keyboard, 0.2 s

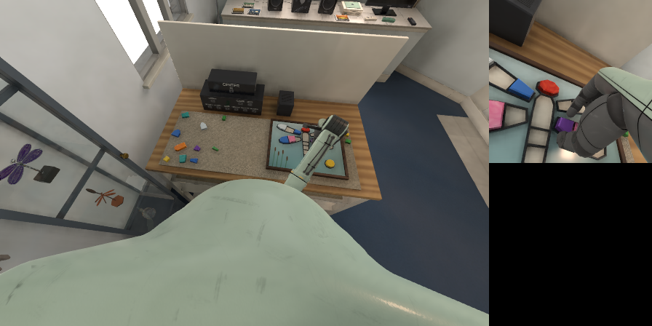R 374 700 519, 0 100 0, 46 0 89, 16, tips 19 32 149, 20 81 151, 8 53 81, -13 49 76. Camera 746, 0 88 47, 100 0 0

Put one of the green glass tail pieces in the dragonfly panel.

> a6 r14 s1 x1 middle 0 0 2
